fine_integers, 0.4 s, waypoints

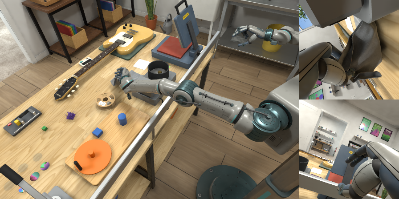R 521 -192 1155, 50 53 -69, 72 19 67, 50, tips 15 15 122, 24 80 123, 7 80 123, -9 31 78, -18 32 70. L 817 454 976, 82 43 -38, -43 90 9, 0, tips 19 -51 120, 23 -63 123, 4 -46 122, -13 -50 120, -28 -65 107. Camera -66 728 1782, 58 -32 -75, -53 -85 -4
52102,-19228,115522,15150,23096,11690,4969,1454,1503,12194,2363,7965,12309,650,7979,12322,-859,3122,7808,-1846,3191,7024,81749,45444,97643,-3797,19405,3810,0,1856,-5058,11963,2259,-6310,12266,356,-4573,12227,-1259,-4983,11971,-2755,-6510,10743

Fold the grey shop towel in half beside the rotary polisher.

52114,-19235,115496,15150,23096,11691,4964,1467,1478,12195,2361,7985,12309,647,7984,12319,-861,3116,7754,-1819,3204,7050,81088,48349,95786,-4808,18186,3904,0,2184,-8078,9743,2025,-4214,11535,560,-3601,11650,-1259,-4978,11971,-2739,-6568,10743
